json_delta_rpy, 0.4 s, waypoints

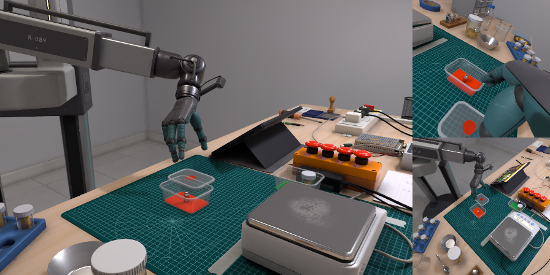R 279 565 83, 24 21 -95, 78 -63 6, 93, tips 15 -10 122, 23 103 119, 6 105 123, -10 36 91, -22 41 89. Camera 1028 499 353, -95 13 -30, 13 99 0

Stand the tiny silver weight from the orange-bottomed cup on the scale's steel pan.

{"arm": {"position": {"x": 2.5, "y": -0.2, "z": 0.4}, "rotation": {"roll": -0.8, "pitch": 0.0, "yaw": 1.5}, "thumb": {"thumb_x": 0.0, "thumb_y": 2.1, "thumb_z": 0.1}, "index": {"index_x": 0.1, "index_y": -1.0, "index_z": 0.0}, "middle": {"middle_x": 0.1, "middle_y": -1.0, "middle_z": 0.0}, "ring": {"ring_x": 0.8, "ring_y": -4.1, "ring_z": -13.3}, "little": {"little_x": 3.0, "little_y": -9.0, "little_z": -18.0}}}
